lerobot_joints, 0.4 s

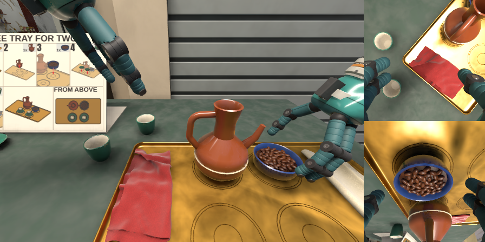R joints 70 75 -77 105 107 -51 -142, 434 -215 65, 3 46 -89, -100 6 0, 108, tips 0 -63 145, 12 62 147, -12 62 147. L joints 92 66 -75 120 -92 62 -66, 441 94 202, 24 -33 -91, -80 -61 1, 90, tips 0 54 146, 12 -53 147, -12 -53 147. Torso joints 480. Base. Head 0 30. Camera 198 0 260, 87 0 -50, 0 -100 0
{"right_j1.pos": 70.1, "right_j2.pos": 75.5, "right_j3.pos": -77.4, "right_j4.pos": 105.4, "right_j5.pos": 107.3, "right_j6.pos": -50.8, "right_j7.pos": -141.5, "right_grip.pos": 86, "right_thumb_x.pos": 0.0, "right_thumb_y.pos": -63.3, "right_thumb_z.pos": 145.5, "right_index_x.pos": 11.5, "right_index_y.pos": 61.9, "right_index_z.pos": 146.9, "right_middle_x.pos": -11.5, "right_middle_y.pos": 61.8, "right_middle_z.pos": 146.8, "left_j1.pos": 92.3, "left_j2.pos": 66.4, "left_j3.pos": -74.9, "left_j4.pos": 120.3, "left_j5.pos": -92.2, "left_j6.pos": 62.2, "left_j7.pos": -66.4, "left_grip.pos": 72, "left_thumb_x.pos": 0.0, "left_thumb_y.pos": 54.4, "left_thumb_z.pos": 145.5, "left_index_x.pos": 11.5, "left_index_y.pos": -53.0, "left_index_z.pos": 146.6, "left_middle_x.pos": -11.5, "left_middle_y.pos": -53.3, "left_middle_z.pos": 146.8, "t1.pos": 480.5, "forward.pos": 0.0, "left.pos": 0.0, "turn_left.pos": 0.0, "pan.pos": 0.0, "tilt.pos": 29.9}

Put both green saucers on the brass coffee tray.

{"right_j1.pos": 73.0, "right_j2.pos": 80.3, "right_j3.pos": -76.5, "right_j4.pos": 109.1, "right_j5.pos": 105.9, "right_j6.pos": -54.2, "right_j7.pos": -135.3, "right_grip.pos": 88, "right_thumb_x.pos": 0.0, "right_thumb_y.pos": -65.2, "right_thumb_z.pos": 145.5, "right_index_x.pos": 11.5, "right_index_y.pos": 62.9, "right_index_z.pos": 146.9, "right_middle_x.pos": -11.5, "right_middle_y.pos": 62.7, "right_middle_z.pos": 146.8, "left_j1.pos": 94.7, "left_j2.pos": 63.4, "left_j3.pos": -76.7, "left_j4.pos": 119.8, "left_j5.pos": -95.2, "left_j6.pos": 69.3, "left_j7.pos": -47.3, "left_grip.pos": 78, "left_thumb_x.pos": 0.0, "left_thumb_y.pos": 58.7, "left_thumb_z.pos": 145.5, "left_index_x.pos": 11.5, "left_index_y.pos": -57.3, "left_index_z.pos": 146.7, "left_middle_x.pos": -11.5, "left_middle_y.pos": -57.6, "left_middle_z.pos": 146.8, "t1.pos": 480.9, "forward.pos": 0.1, "left.pos": -0.1, "turn_left.pos": 0.0, "pan.pos": 0.0, "tilt.pos": 29.8}
